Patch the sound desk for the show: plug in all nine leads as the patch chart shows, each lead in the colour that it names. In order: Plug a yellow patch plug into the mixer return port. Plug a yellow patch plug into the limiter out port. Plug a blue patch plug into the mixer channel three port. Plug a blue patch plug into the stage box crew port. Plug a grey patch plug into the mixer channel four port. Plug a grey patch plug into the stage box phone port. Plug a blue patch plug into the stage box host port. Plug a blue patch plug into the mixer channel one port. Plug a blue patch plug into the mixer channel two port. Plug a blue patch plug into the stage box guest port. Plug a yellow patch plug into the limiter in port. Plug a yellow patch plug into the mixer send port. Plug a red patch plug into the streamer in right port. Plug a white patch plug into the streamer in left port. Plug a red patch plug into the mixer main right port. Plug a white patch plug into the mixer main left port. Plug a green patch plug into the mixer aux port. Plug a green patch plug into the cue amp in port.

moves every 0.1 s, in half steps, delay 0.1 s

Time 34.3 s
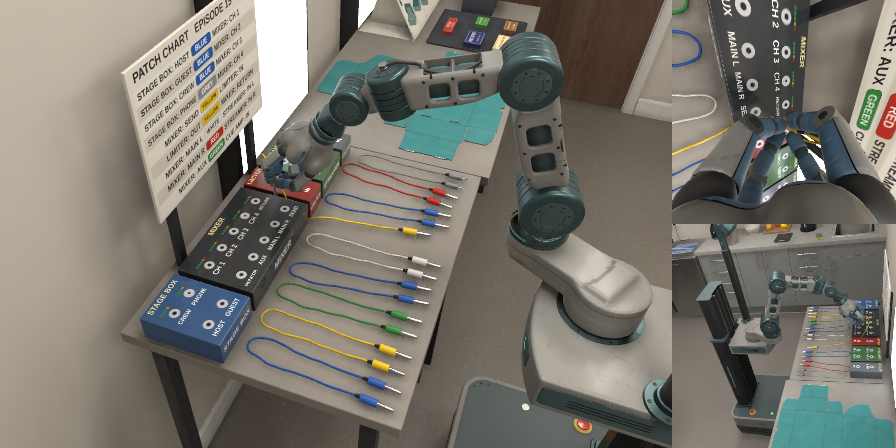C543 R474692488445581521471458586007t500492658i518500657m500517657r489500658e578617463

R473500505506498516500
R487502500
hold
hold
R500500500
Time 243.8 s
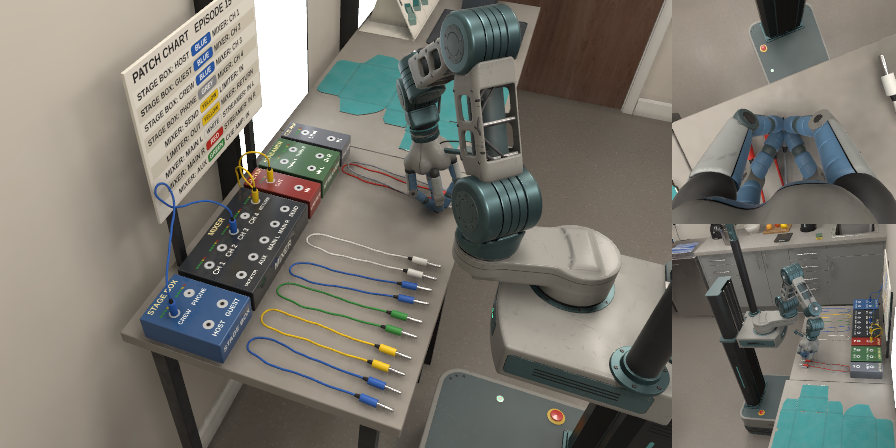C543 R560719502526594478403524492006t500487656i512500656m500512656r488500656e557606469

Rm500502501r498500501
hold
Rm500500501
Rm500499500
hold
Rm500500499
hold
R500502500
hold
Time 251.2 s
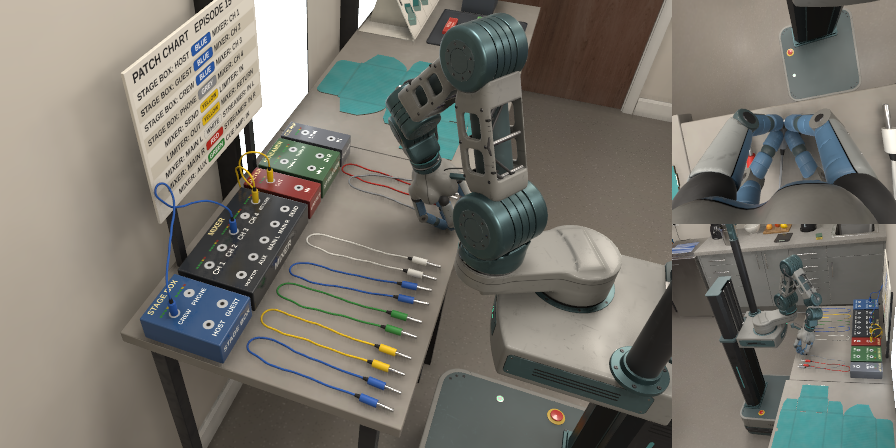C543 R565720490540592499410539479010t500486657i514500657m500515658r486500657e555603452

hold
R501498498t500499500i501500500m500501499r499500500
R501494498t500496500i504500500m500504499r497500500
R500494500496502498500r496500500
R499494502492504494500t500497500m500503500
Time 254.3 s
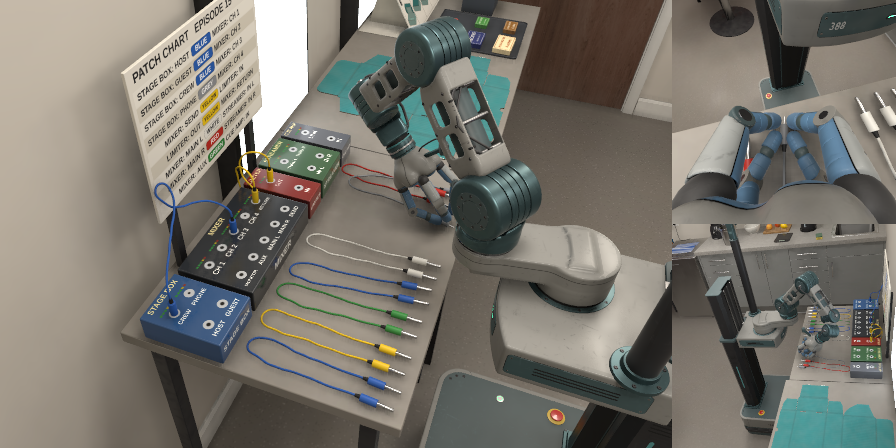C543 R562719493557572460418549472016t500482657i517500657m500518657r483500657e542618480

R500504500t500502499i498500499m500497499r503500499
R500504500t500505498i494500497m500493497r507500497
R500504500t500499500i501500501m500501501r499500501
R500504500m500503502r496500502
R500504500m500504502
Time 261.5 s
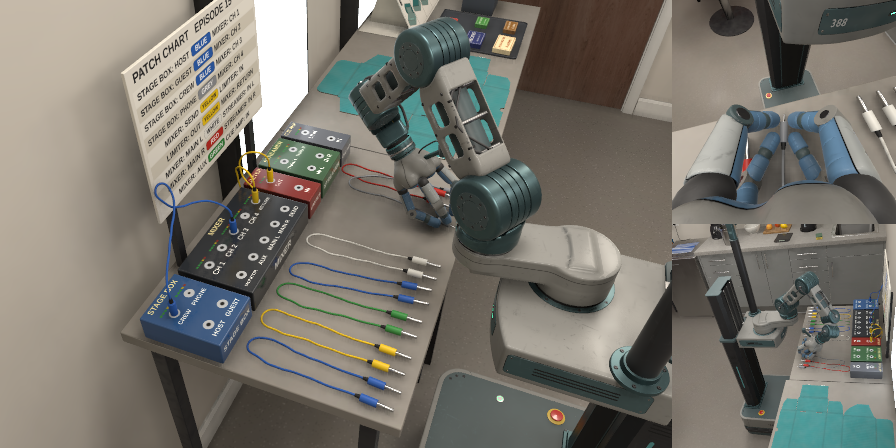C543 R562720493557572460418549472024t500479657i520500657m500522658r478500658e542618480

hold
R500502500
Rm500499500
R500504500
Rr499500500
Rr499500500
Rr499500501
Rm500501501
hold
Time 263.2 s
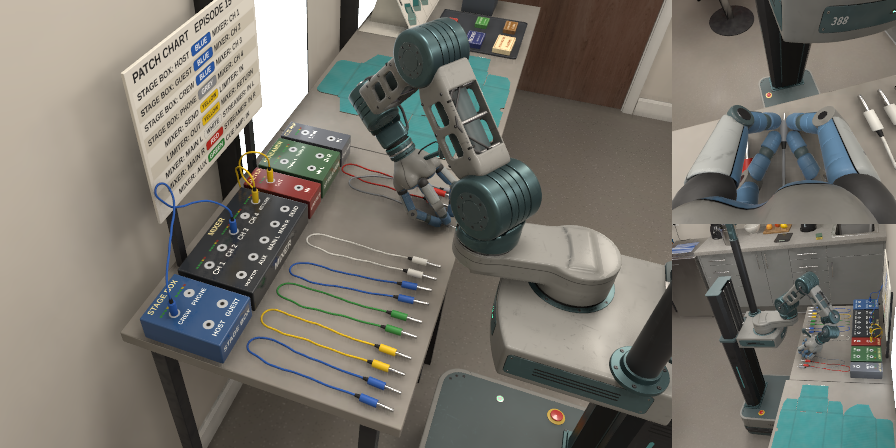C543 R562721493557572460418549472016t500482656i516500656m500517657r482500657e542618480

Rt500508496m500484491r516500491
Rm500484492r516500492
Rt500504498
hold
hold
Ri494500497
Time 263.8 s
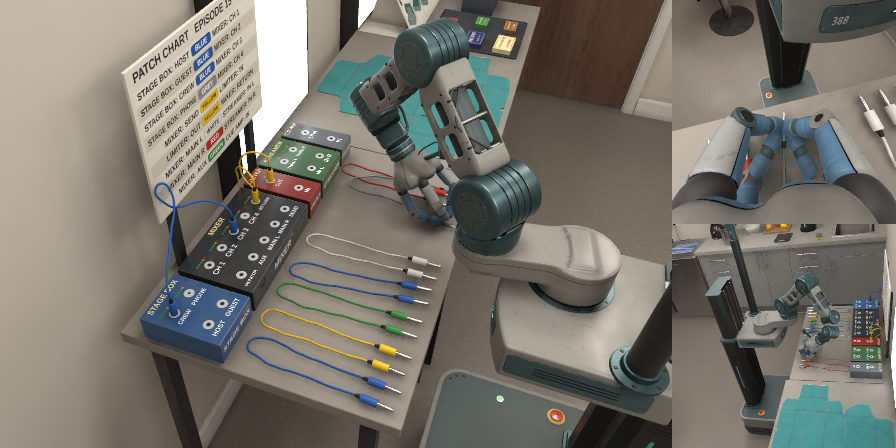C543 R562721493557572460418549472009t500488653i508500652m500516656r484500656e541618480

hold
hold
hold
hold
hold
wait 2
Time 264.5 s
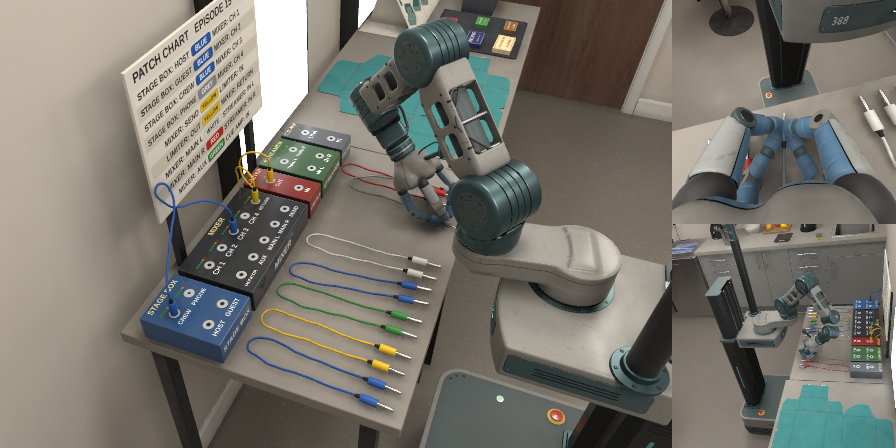C543 R562721493557572460418549472009t500488653i508500652m500515656r485500656e541618480

hold
Rt500504498
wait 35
R500500500
R500498500
R501496498
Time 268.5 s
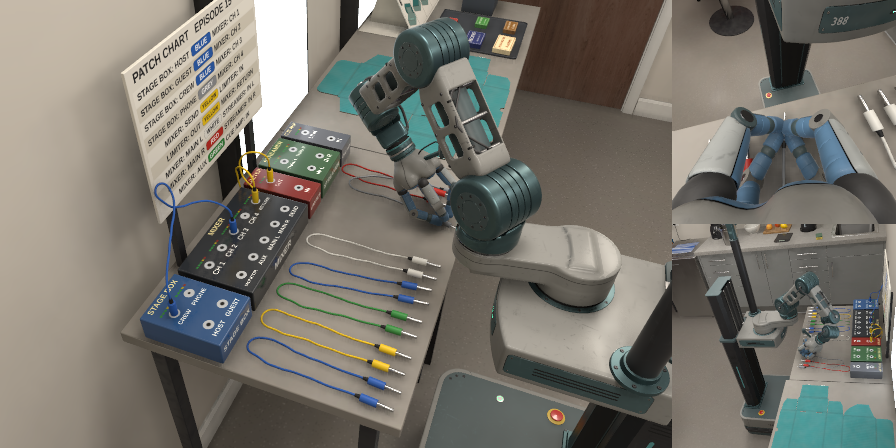C543 R562720493557572460418549472007t500488653i508500652m500514656r486500655e542618480

R501494498
R500492500
R500492500
hold
R500498500
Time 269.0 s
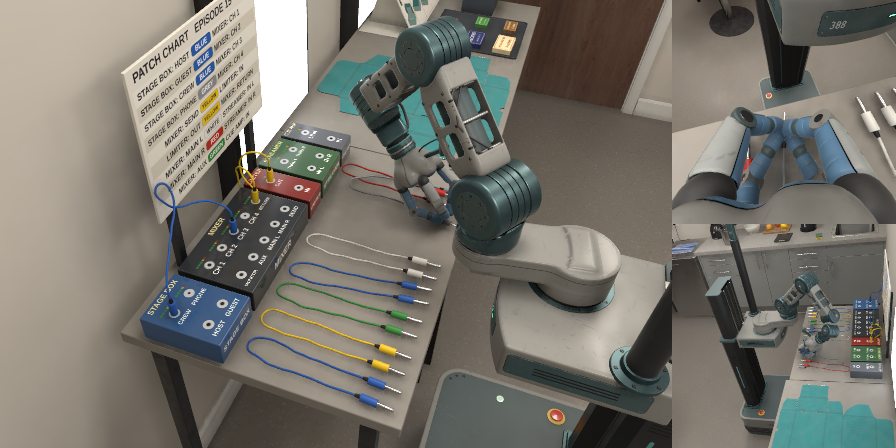C543 R562719493557572460418549472007t500488653i508500652m500514656r486500655e542617479

hold
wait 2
R500494500
R499488502
R497480501
R495476502502500501500
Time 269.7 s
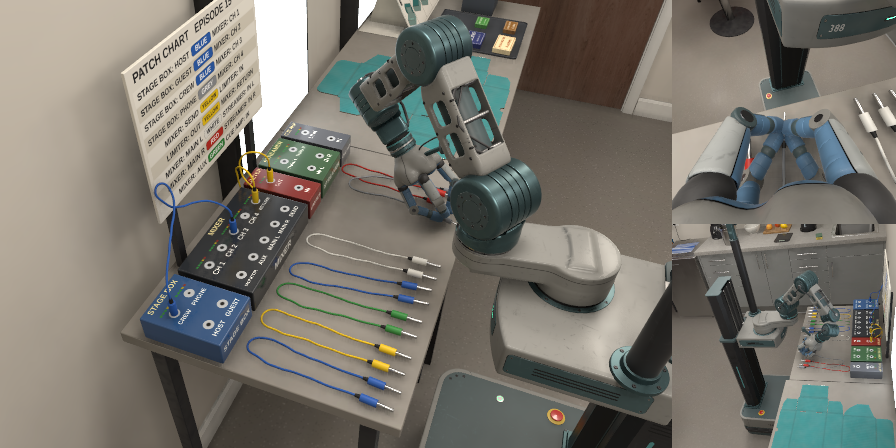C543 R562717493557572460418549472007t500488653i508500652m500514656r486500655e542616479

R493472501506498505500
R489468499513496510500
R484466497517496515500
R478464496518494517500
R470462497520494518500
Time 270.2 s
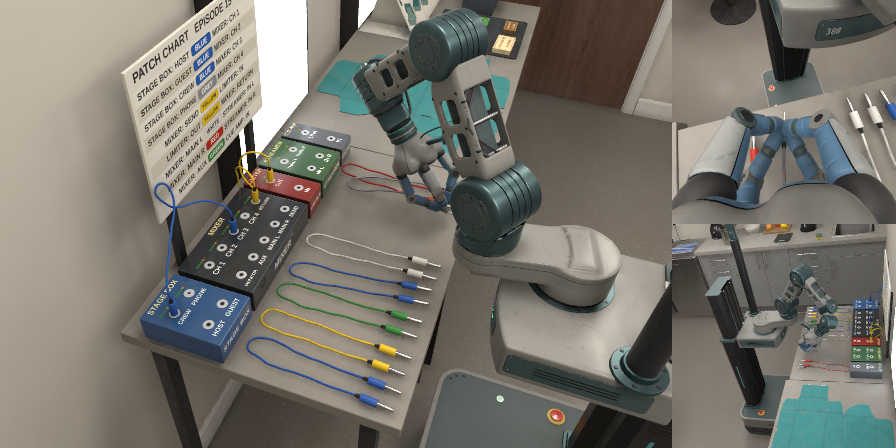C543 R559710493552579468415545475007t500488653i508500652m500514656r486500655e547609470

R467462495521494516500
R463460494521494516500
R460460492520494518500
R458458491520494518500
R458458491520492518500
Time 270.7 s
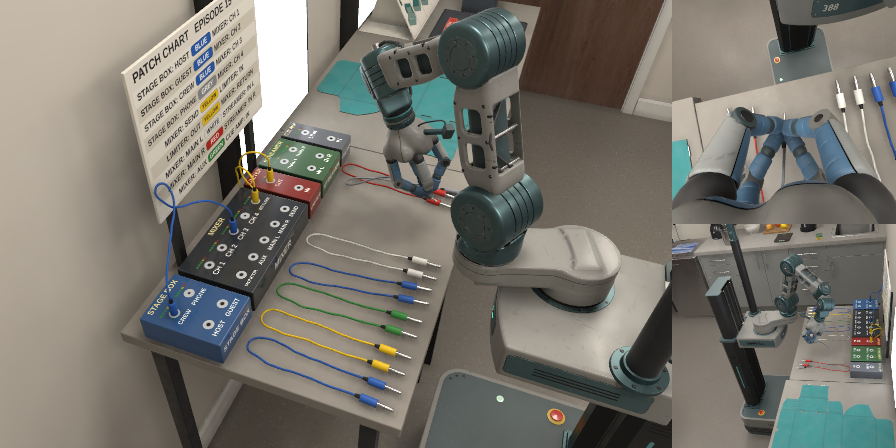C543 R550699492539591487409535477007t500488653i508500652m500514656r486500655e555601451

R458460491520492518500
R456460490520494518500
R454456490517492519500
R454454490512490521500
R453452487510488522500
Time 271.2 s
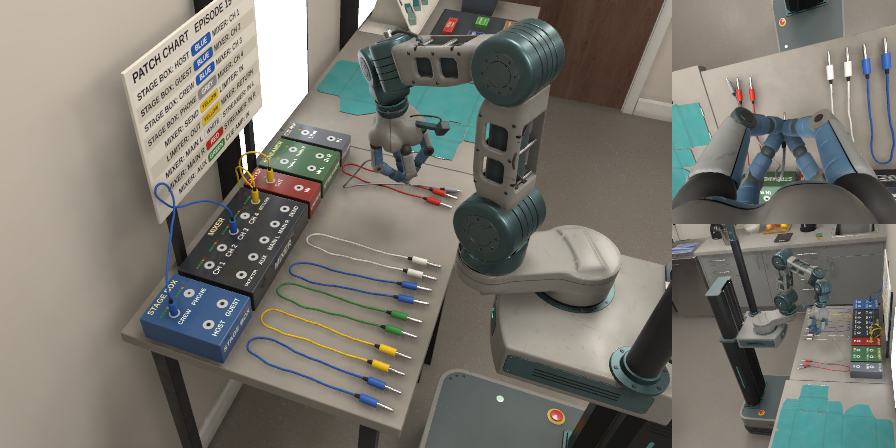C543 R537688490522597507406523476007t500488653i508500652m500514656r486500655e564598435

R450450485508488521500
R447448482510488522500
R443448480510488522500
R442450477510488522500e520500467
R440454476510488522500
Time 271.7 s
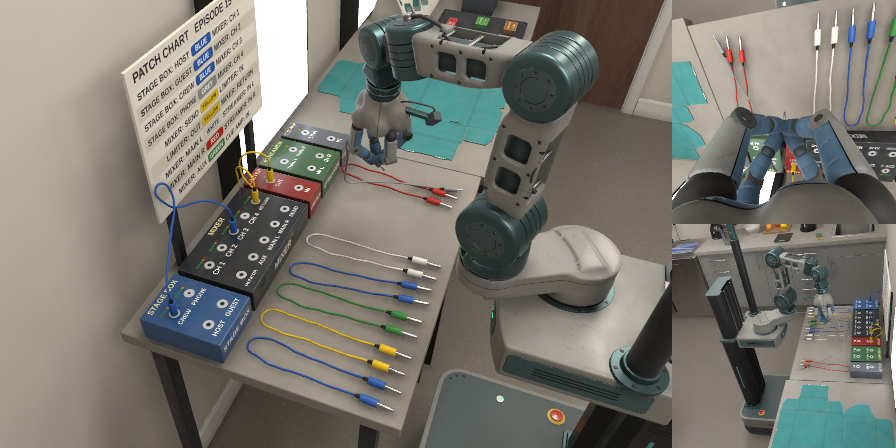C543 R522674486501598517406507467007t500488653i508500652m500514656r486500655e572598426

R439458474510488522500
R439462474510488522500
R439466474511490523500
R439472474510490522500
R438478471503492521500
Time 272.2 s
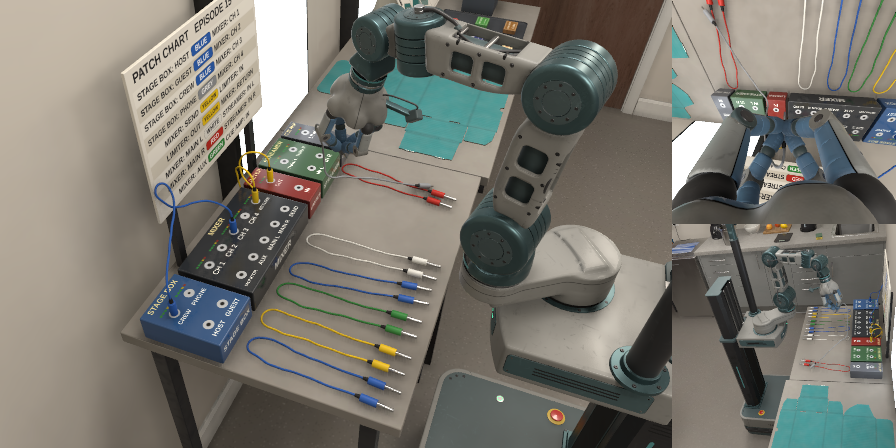C543 R505663479479594526410492457007t500488653i508500652m500514656r486500655e577598420

R438482473498496523500
R437484470495498524500
R436484468495498524500
R434488467495498524500
R436492468493498523500
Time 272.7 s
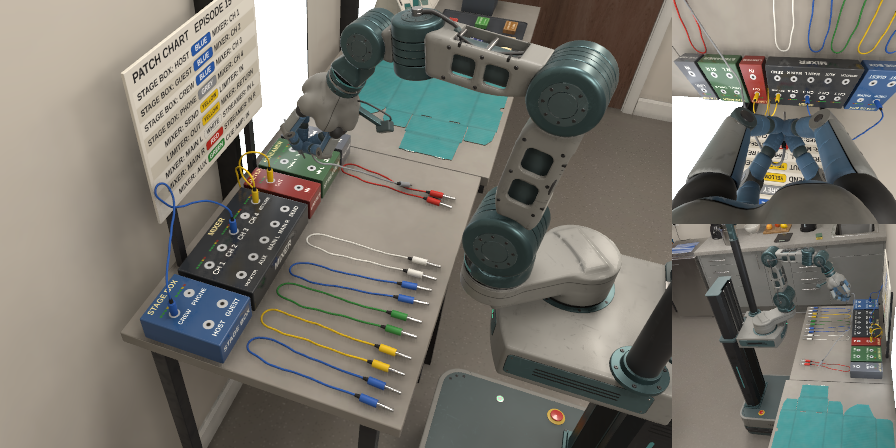C543 R486658470457587524416471454007t500488653i508500652m500514656r487500655e577598420

R448496474496498518500
R465498481496498514500
R483498490
hold
R499500502
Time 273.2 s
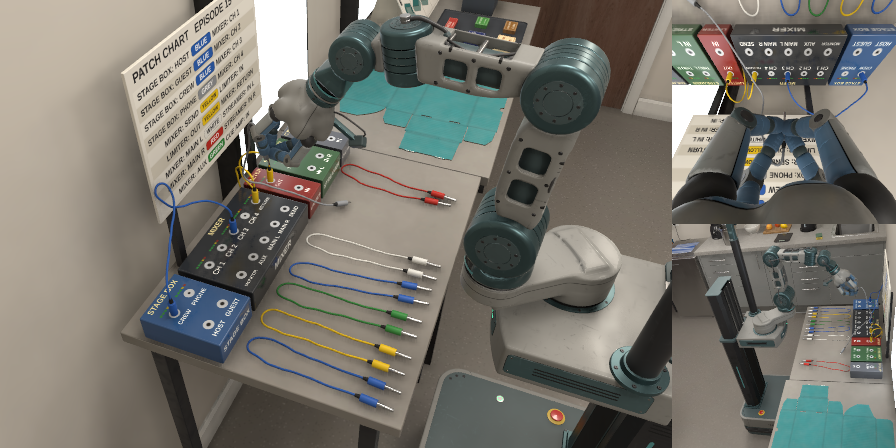C543 R475657465447582520421460454007t500488653i508500652m500514656r487500655e575598421

hold
hold
hold
hold
hold
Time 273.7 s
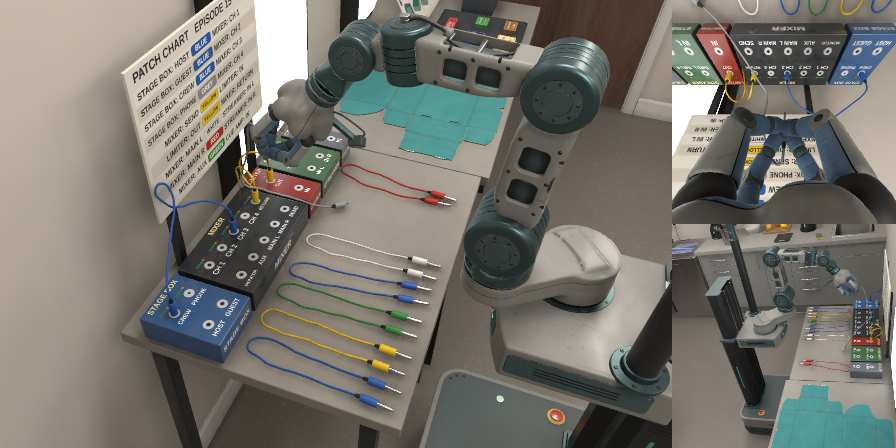C543 R475657465447582520421460454007t500488653i508500652m500514656r487500655e575598421

hold
R497514507501500503500
R491532515502500505500
R486546525504500506500
R482554529503500508500
R482558529504500511500
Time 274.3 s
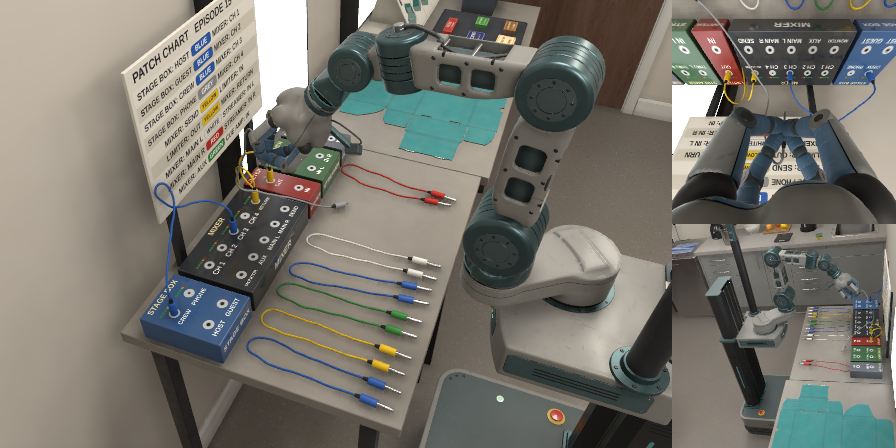C543 R473663468444580521422458453007t500488653i508500652m500514656r487500655e573598422

R483558527504500511500
R484556524505500509500
R484554521503500508500
R483552518503500508500
R483550517504500506500
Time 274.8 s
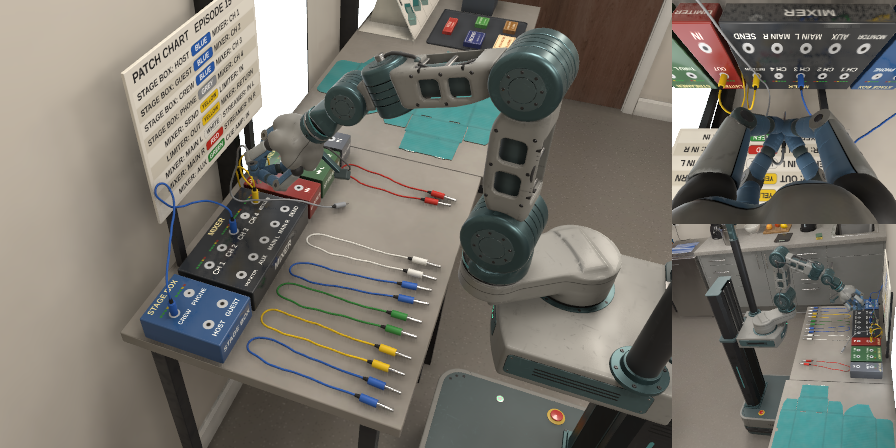C543 R468678475438575523426453452007t500488653i508500652m500514656r487500655e566598428

R487550514505500504500
R485548513505500504500
R485546513502500505500
R487544514502500505500
R488544512503500504500
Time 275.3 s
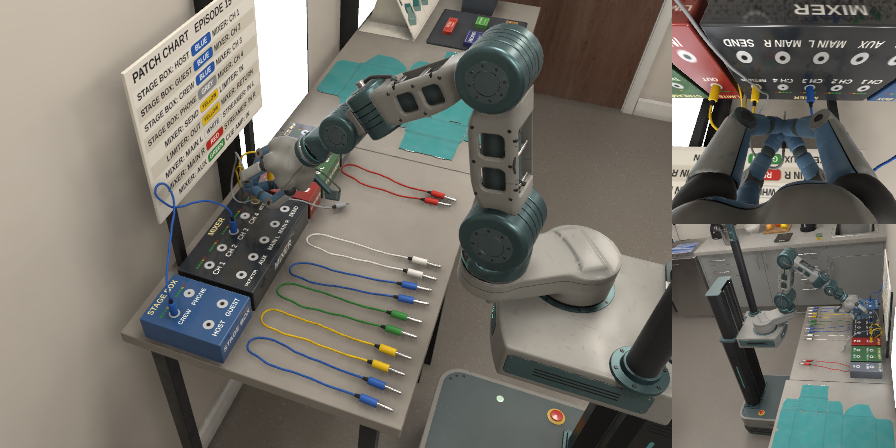C543 R464691479434571525428451450007t500488653i508500652m500514656r487500655e556600435

R489540508503500504500
R491530505503500504500
R495520502
R497510501
R500504500
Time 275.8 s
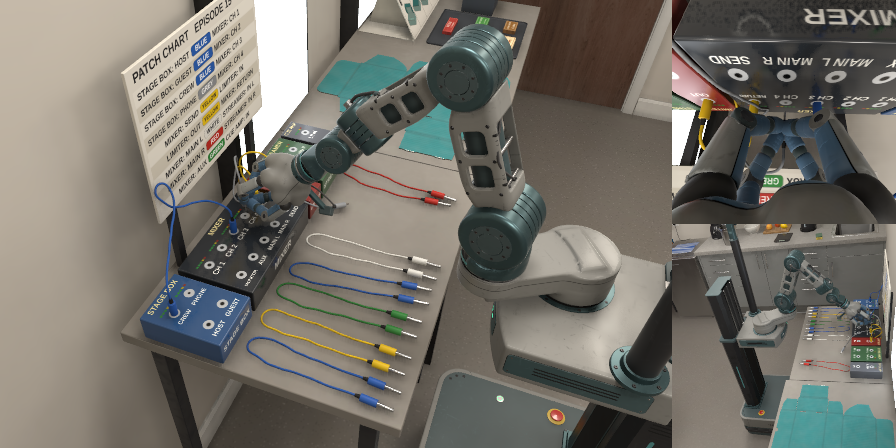C543 R461700481433569527429451449007t500488653i508500652m500514656r487500655e548603440

hold
hold
hold
hold
hold
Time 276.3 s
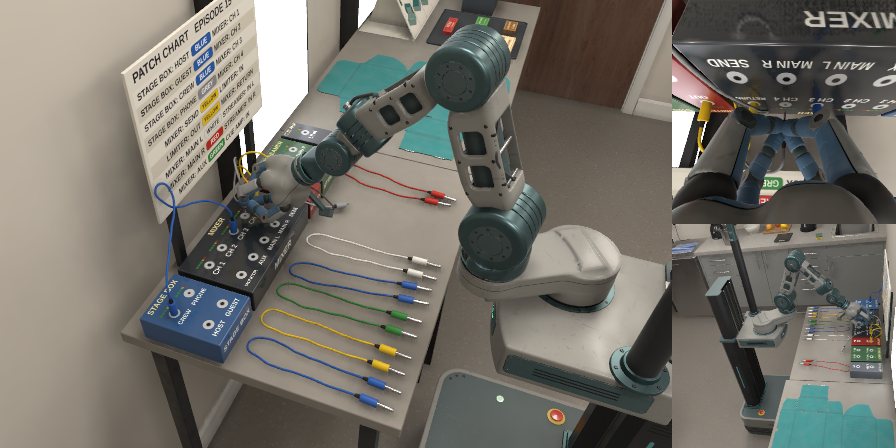C543 R461701481432569527429450449007t500488653i508500652m500514656r487500655e548603440

hold
R499502502501500503500
R497506501
R498510499
R498510499502500501500
R500508500
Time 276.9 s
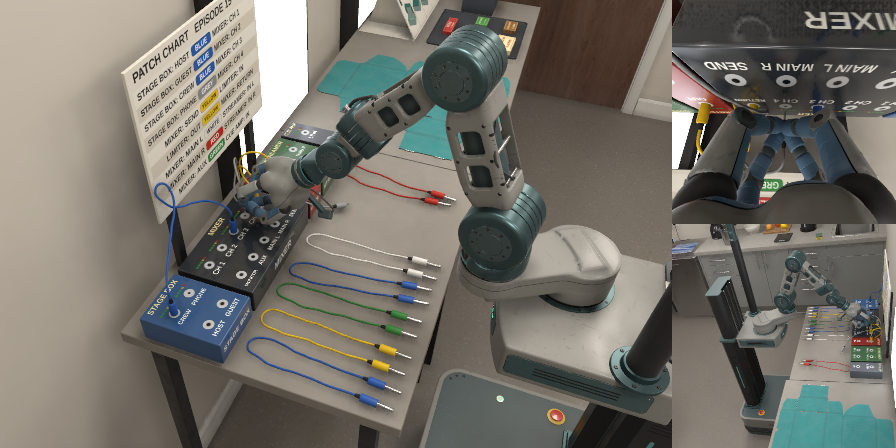C543 R460702481432568527430450449007t500488653i508500652m500514656r487500655e547604441

R500506500501502503500
hold
R500500500500500500500
hold
hold
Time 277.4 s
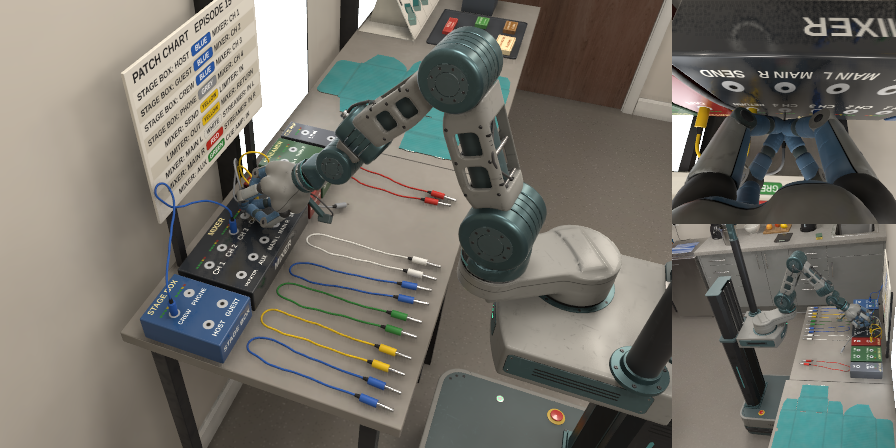C543 R460704481431567528430450449007t500488653i508500652m500514656r487500655e546604441

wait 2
R500502500
hold
R498502499
R500504500
R500504500
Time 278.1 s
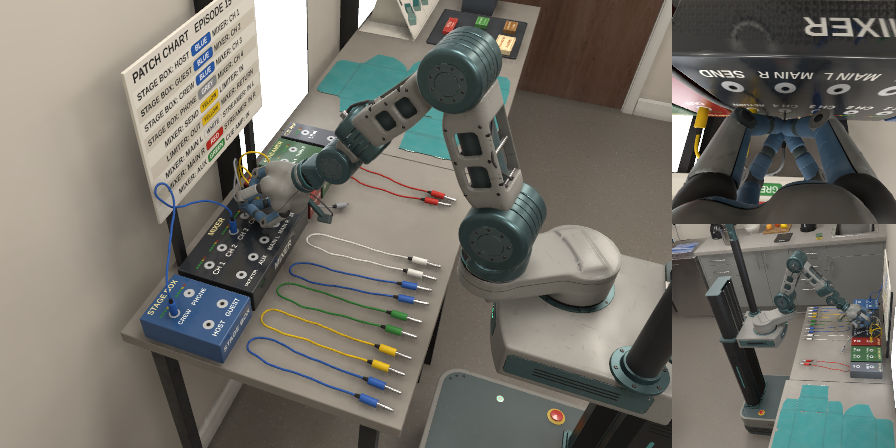C543 R460704481431567528430450449007t500488653i508500652m500514656r487500655e545604441

R500504500
R500504500
R500506500
hold
R500506500
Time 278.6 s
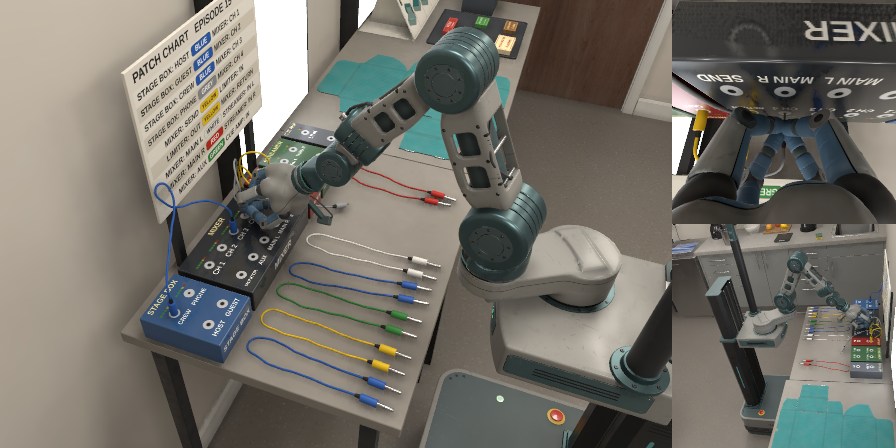C543 R460705481431567528430450449007t500488653i508500652m500514656r487500655e545605442

R500508500
R500500500500500500500
hold
hold
hold
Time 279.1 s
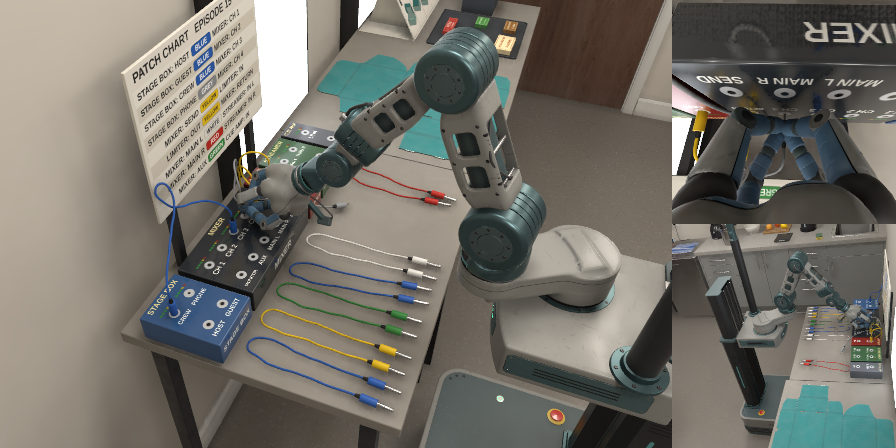C543 R460705481431567528430449449007t500488653i508500652m500514656r487500655e545605442

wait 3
R500502500
R500508500
R500512500
R503514499
R503512499
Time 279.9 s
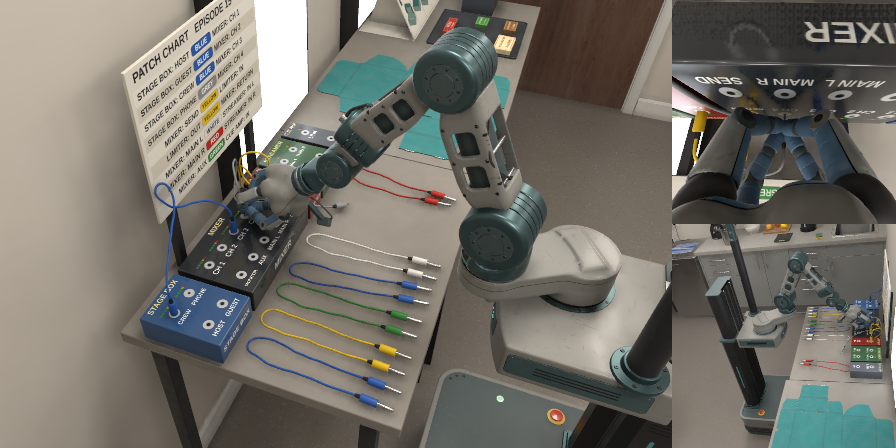C543 R460706481430566529431449449007t500488653i508500652m500514656r487500655e544605442

hold
R500510500
hold
hold
R502510501
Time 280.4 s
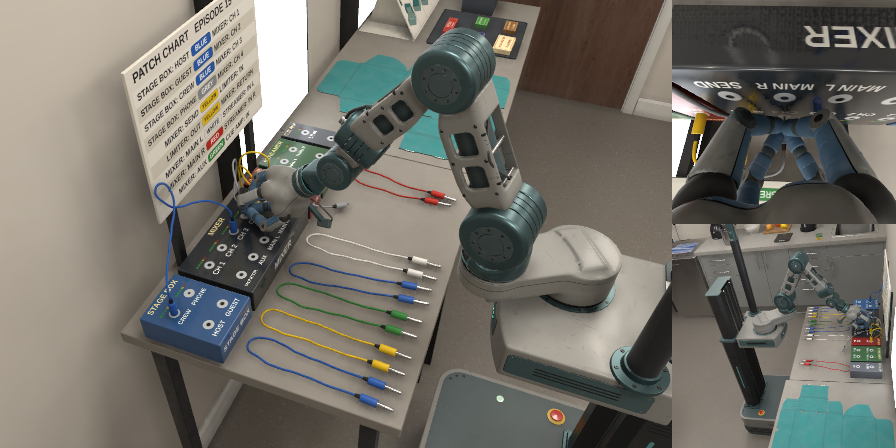C543 R460706481430566529431449449007t500488653i508500652m500514656r487500655e543606442

R502512501
hold
hold
hold
R501506498
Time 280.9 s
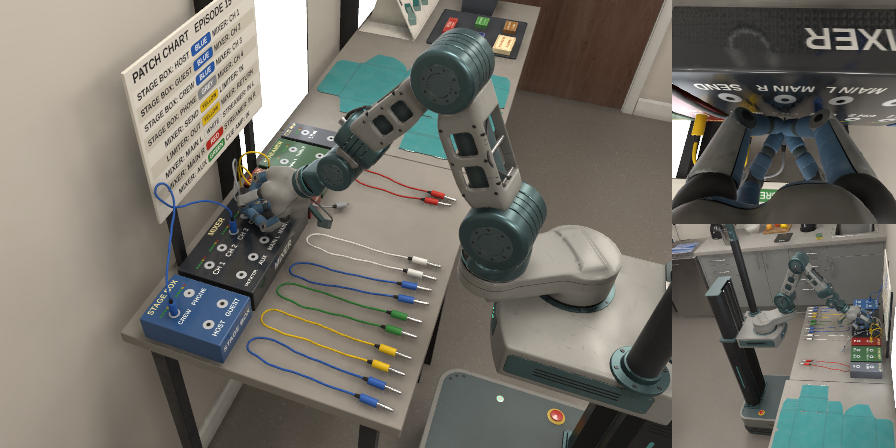C543 R460707481430566529431449449007t500488653i508500652m500514656r487500655e543606443

R500502500t500501500i499500499m500492495r507500496
R497496501t500495502i507500503m500501499r499500500
R492488503t500492503i512500505m500506501r493500502
R489480504t500493503i511500505m500507502r492500503
R492478503m500508503r492500503
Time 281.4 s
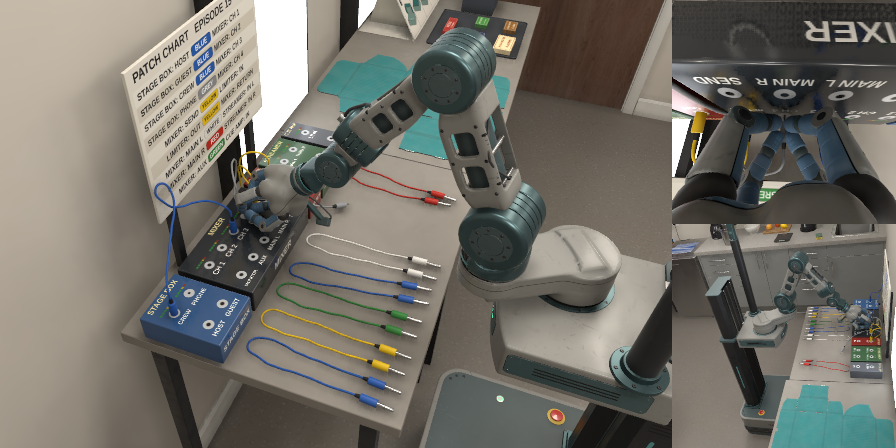C543 R459705481431567528430450449016t500482656i516500655m500517655r484500656e544605442

Rr494500502
Rm500502501r497500500
Rm500499500r501500500
Rt500505500i495500500m500494500r506500500
hold
Rt500505500i495500500m500494500r506500500
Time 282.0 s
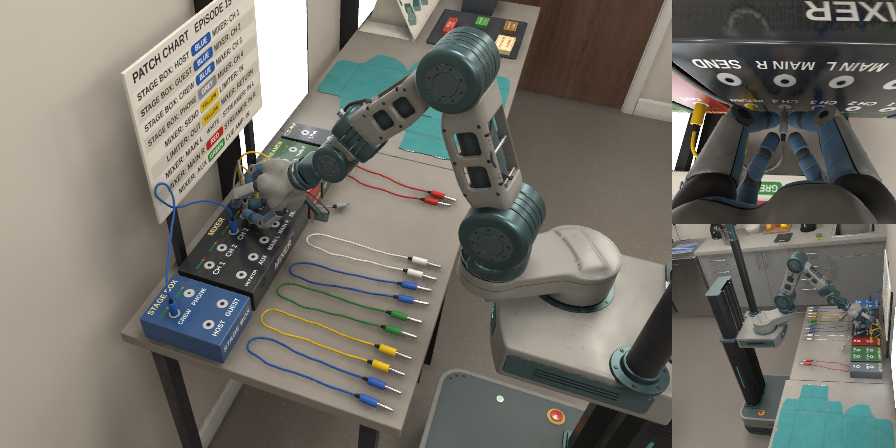C543 R459703481431567528430449449019t500482657i518500658m500519658r480500658e545605441

Rt500505500i495500500m500494500r506500500
Rt500503500i499500500m500494500r506500500
Rt500502498i495500497m500495497r505500497
R500500500t500506496i489500494m500489493r511500493
Rt500508495i486500492m500486491r514500491
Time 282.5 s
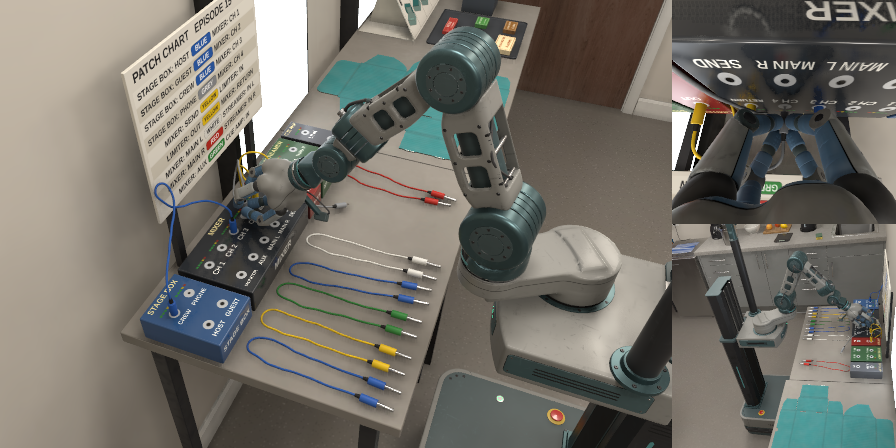C543 R459703481431567528430449449011t500485657i515500658m500515658r484500659e545605441

Ri487500493m500487493
Rr513500493
hold
Rt500508496m500487493
hold
Ri487500493r514500493
Ri486500493m500486493
Rm500486492r515500492
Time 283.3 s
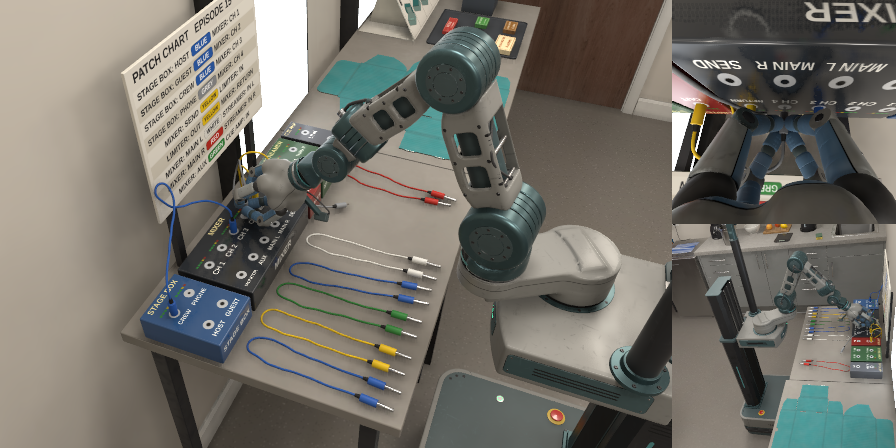C543 R459703481431567528430450449010t500486657i514500657m500514657r485500657e545605441

R497498501
hold
hold
hold
R499500502499500497500
